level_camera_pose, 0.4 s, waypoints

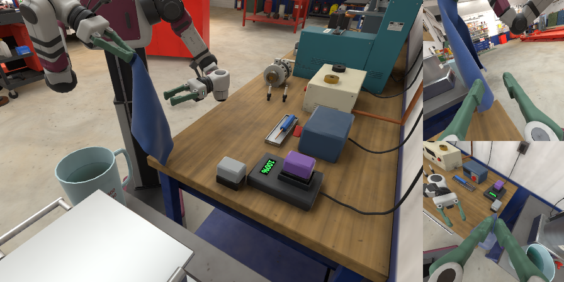R -220 206 666, 80 58 -16, -18 -2 -98, 2. L -137 387 779, -83 10 -55, -55 0 83, 38. Camera 1453, 0 59 81, 100 0 0
R445552417580558484482498402002 L466597445417510445445500583038

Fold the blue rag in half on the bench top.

R445551417580558484482498402000 L460599442428507431431500572030
